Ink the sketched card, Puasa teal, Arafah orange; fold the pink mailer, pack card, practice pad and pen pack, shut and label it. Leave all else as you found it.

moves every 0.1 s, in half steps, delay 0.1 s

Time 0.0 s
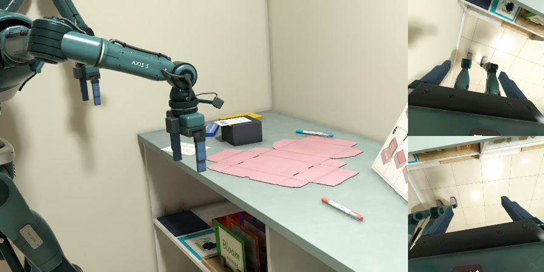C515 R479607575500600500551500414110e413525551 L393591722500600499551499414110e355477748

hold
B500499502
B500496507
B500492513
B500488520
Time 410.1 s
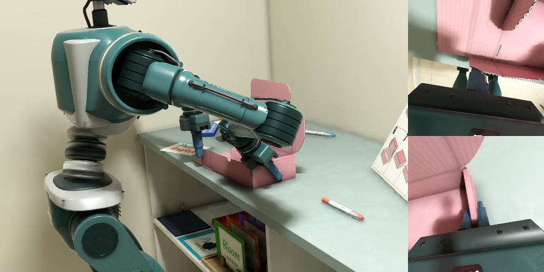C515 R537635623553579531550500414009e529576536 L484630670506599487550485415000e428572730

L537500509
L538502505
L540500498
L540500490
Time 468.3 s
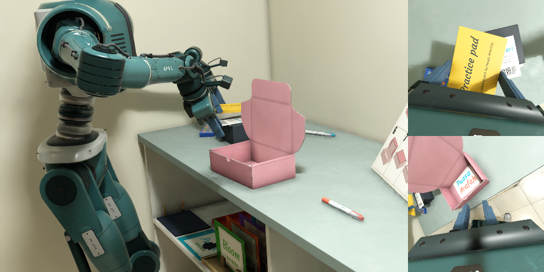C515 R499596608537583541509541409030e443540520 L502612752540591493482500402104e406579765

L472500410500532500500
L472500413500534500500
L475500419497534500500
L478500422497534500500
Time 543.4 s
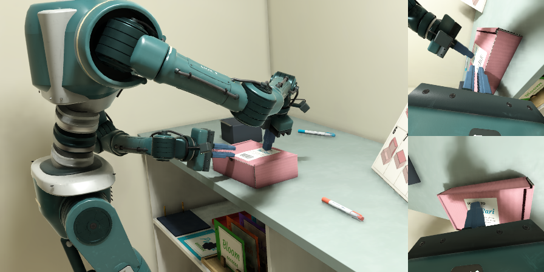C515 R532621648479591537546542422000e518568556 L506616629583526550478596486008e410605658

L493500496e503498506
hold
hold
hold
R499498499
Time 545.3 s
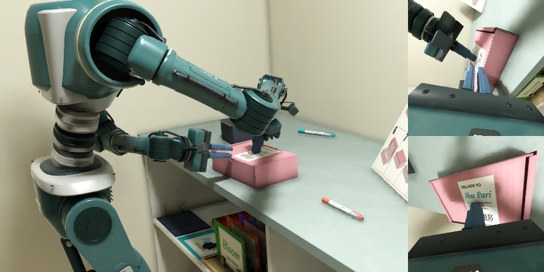C515 R524622642479591537546542422000e517571549 L506616628583526550478596486008e411605659

R499498499
R494488497
R483482491
R471484484
R464498479e501502472
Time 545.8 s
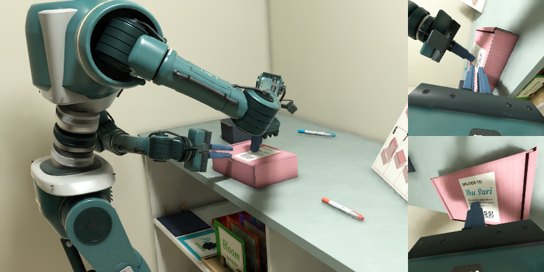C515 R522620641479591537546542422000e518571547 L506616629583526550478596486008e411605659

R464510479
R479514487
R492516497
R500516500
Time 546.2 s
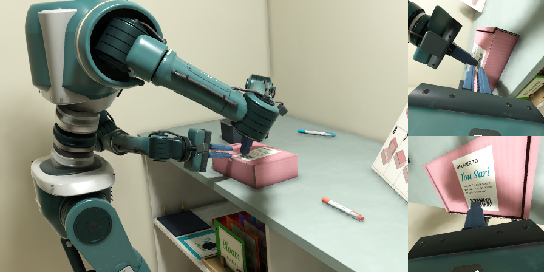C515 R515621637479591537546542422000e517573542 L506616628583526550478596486008e411605659

R500514500
hold
R500510500
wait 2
R501504499
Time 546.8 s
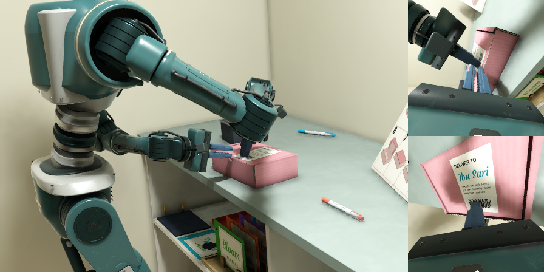C515 R515622637479590537546543422000e517573542 L506616628583526550478596486008e411605659

R501494499
R504484502
R508470503
R514460503
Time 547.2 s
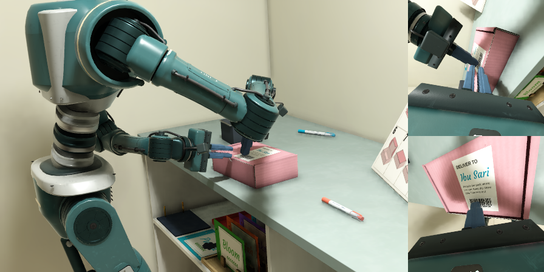C515 R516619638479591537546542422000e518572543 L506616629583526550478596486008e411605659

R520452503
R525452503
R528456504
R524468502
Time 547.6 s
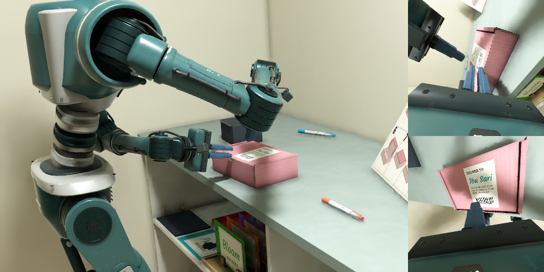C515 R521609638479591537546542422000e520567544 L506616629583526550478596486008e411605659

R517480503
R508490503
hold
hold
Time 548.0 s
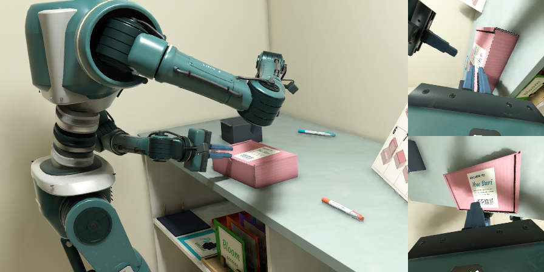C515 R523606639479591537546542422000e521566545 L506616629583526550478596486008e411605659

hold
R500496489501500499540 L490494510500500500522
R505488476501502499540 L481486521
R509480461504502499540 L470478532
R510476452506502497540 L461474540500500500540
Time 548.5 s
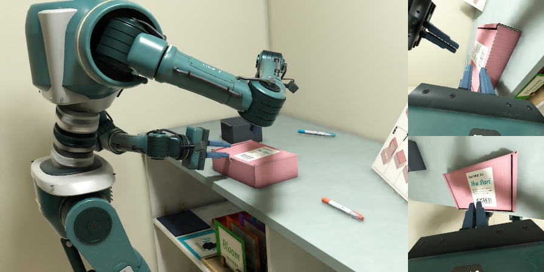C515 R524604635480590538546543422013e521565539 L503614632583526550478596486025e407604663

R511474448506502497540 L461472549500502500540
R511474448504502499540 L465474553500502500540
R510472449504502499540e501482443 L468480556500502500540
R510470452503502497540 L470484559500502500540
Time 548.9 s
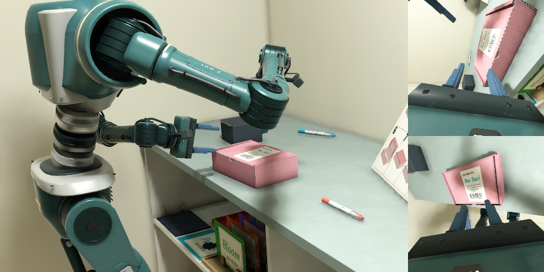C515 R526598624482589542545545423049e521563526 L494608642583527548477596486061e398600675

R511470451503502497540 L472486560500504500540e464462564
R511472448506502497540 L472484560501504499535e464454564
R513472447506502497539 L470484559
R513472449504502499500 L470486559500502500500
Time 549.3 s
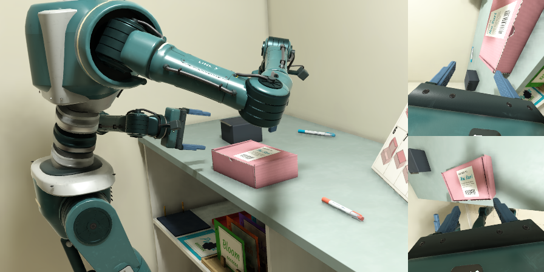C515 R529591612486588546545547424085e520559514 L488604656585526546477596487097e389591689

R511472451504504499500 L470486559500504500500
R510472452506502497500 L472486557500504500500
R510470449504502496500 L472486557
R513472449503502497500 L472484557500502500500
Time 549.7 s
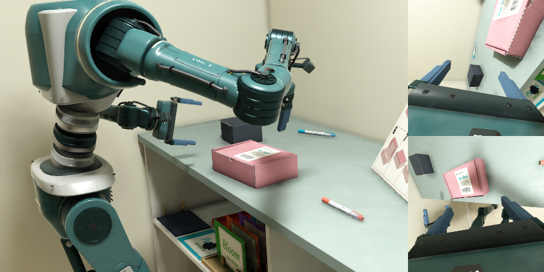C515 R531585601488586549544549425110e516554502 L481601669586527544477596487109e380578700

R509480461504502499500 L476488548500504500500
R506486475 L484494532
R505492487 L491498517
hold
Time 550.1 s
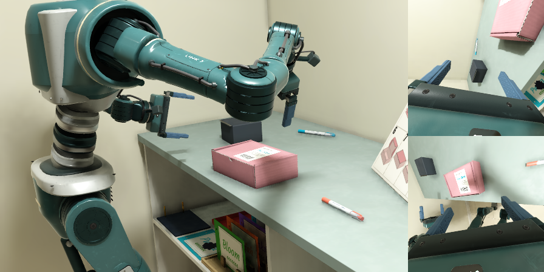C515 R533580594490585552544550426110e513551496 L477599677587527542476596488109e375567705

hold
R500500500
L500500500
hold
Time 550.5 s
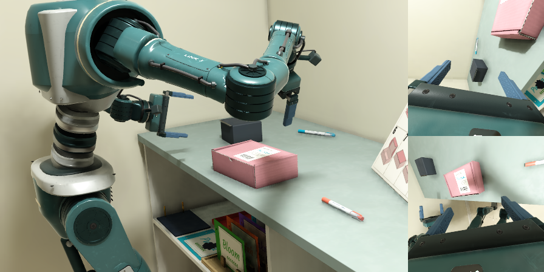C515 R533580594490585551544550426110e513551496 L477599678587527542476596488109e375567705

hold
hold
hold
hold
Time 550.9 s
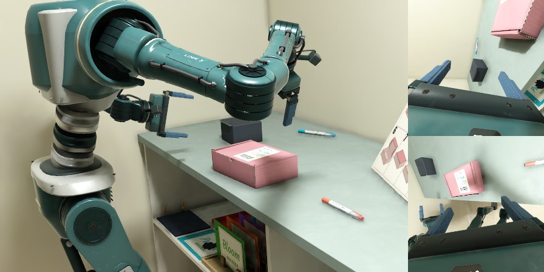C515 R533580594490585551544550426110e513551496 L477599678587527542476596488109e375567705

done
